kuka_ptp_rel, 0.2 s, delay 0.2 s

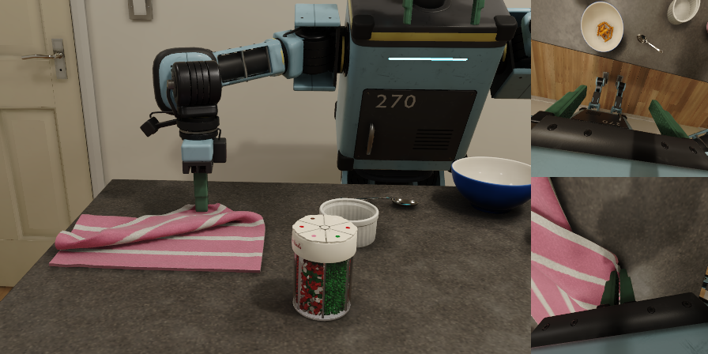R joints 102 62 -67 85 82 -98 106, 540 -450 925, 1 0 -100, -100 -9 -1, 4. L joints 157 7 -82 85 -51 103 -94, 364 -31 1224, 0 0 -100, 0 -100 0, 110. Torso joints 398. Camera 1388 -294 1291, -94 -5 -35, -5 100 0

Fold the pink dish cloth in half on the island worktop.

R: PTP_REL {A1 0.68, A2 -0.50, A3 0.25, A4 -0.44, A5 -0.07, A6 -0.55, A7 -0.56}
R: GRIP(4.1)
L: PTP_REL {A1 0.00, A2 0.07, A3 0.01, A4 0.08, A5 0.01, A6 -0.01, A7 0.02}
